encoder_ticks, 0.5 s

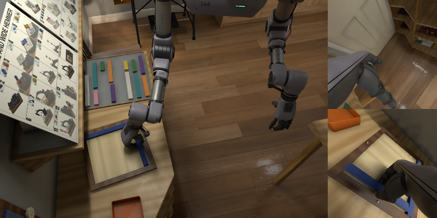R joints 0 0 83 -14 -74 64, 409 -303 832, -15 31 -94, 47 -81 -34, 21, tips 15 27 125, 22 63 126, 5 63 125, -12 41 60, -27 38 55. L joints -32 9 126 6 -80 6, 223 299 915, -39 0 -92, -92 -1 39, 96, tips 15 12 123, 26 -105 124, 5 -106 125, -16 -106 122, -40 -102 103. Torso joints 705. Base. Camera 909 -80 1881, -56 -10 -82, -15 99 -3
2050,2051,2987,1885,1212,2772,21,15,27,125,22,63,126,5,63,125,-12,41,60,-27,38,55,1687,2148,3483,2116,1140,2115,96,15,12,123,26,-105,124,5,-106,125,-16,-106,122,-40,-102,103,705,0,0,2048

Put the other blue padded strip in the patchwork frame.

2047,2051,2989,1886,1217,2773,25,14,25,125,22,65,126,5,66,125,-11,40,60,-27,38,55,1687,2148,3483,2116,1140,2115,96,15,12,123,26,-105,124,5,-106,125,-16,-106,122,-40,-102,103,705,0,0,2048
